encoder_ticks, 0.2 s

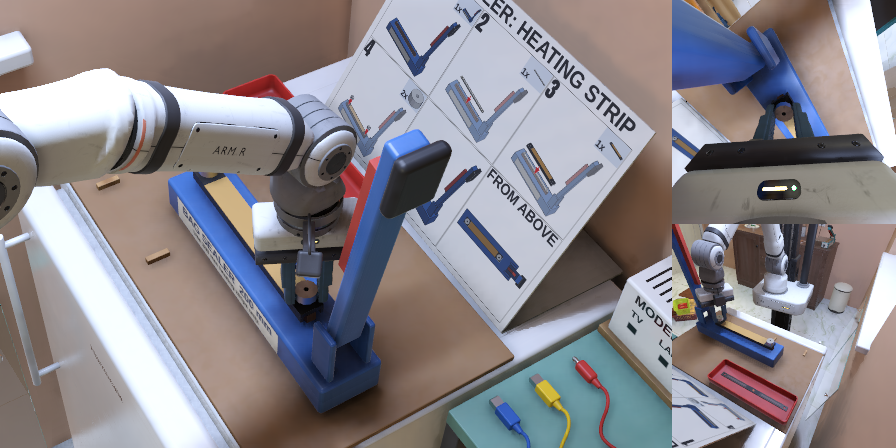R joints 2 23 101 -2 56 -56, 581 -28 104, 0 -3 -100, -82 57 -2, 25. Torso joints 430. Base. Camera 73 -575 1077, 46 46 -76, 75 -66 6
2074,2315,3192,2022,2688,1409,25,430,0,0,2048

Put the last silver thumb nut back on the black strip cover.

2073,2315,3196,2022,2683,1411,0,430,0,0,2048
